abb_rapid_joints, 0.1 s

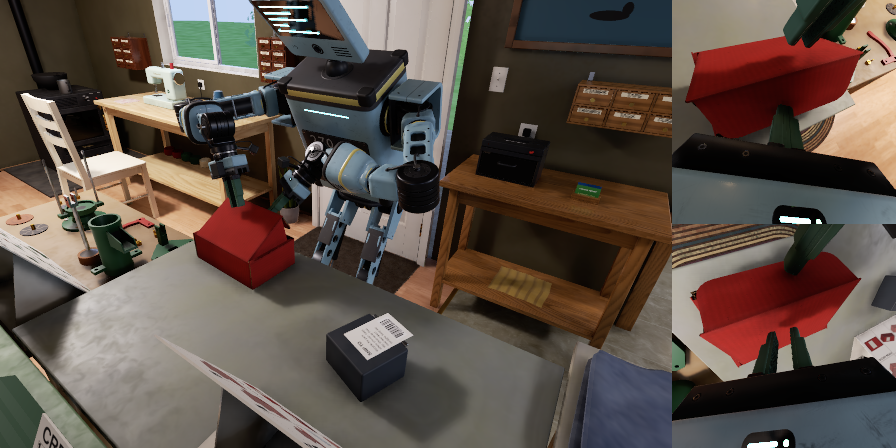R joints 108 31 -80 105 84 -75 75, 507 -41 971, 14 37 -92, 1 93 37, 18. L joints 100 32 -93 134 31 -74 73, 433 13 928, 58 -41 -70, -57 -82 0, 0. Torso joints 422. Base. Camera 1121 714 1424, -72 -50 -48, -58 82 2
T_ROB_R: MoveAbsJ [107.6,31.1,-79.6,104.5,83.9,-74.7,74.6], vmax, fine, tool0;
T_ROB_R: g_MoveTo 18.3;
T_ROB_L: MoveAbsJ [100.3,32.2,-93.0,133.8,30.6,-74.4,72.8], vmax, fine, tool0;
T_ROB_L: g_MoveTo 0.0;
Set_torso [422.1];
Set_base [0.0,0.0,0.0];

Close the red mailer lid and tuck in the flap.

T_ROB_R: MoveAbsJ [107.3,31.2,-79.8,105.0,83.5,-74.5,75.0], vmax, fine, tool0;
T_ROB_L: MoveAbsJ [100.4,32.3,-94.3,133.2,29.8,-73.4,73.3], vmax, fine, tool0;
T_ROB_L: g_MoveTo 1.6;
Set_base [0.2,0.1,0.0];
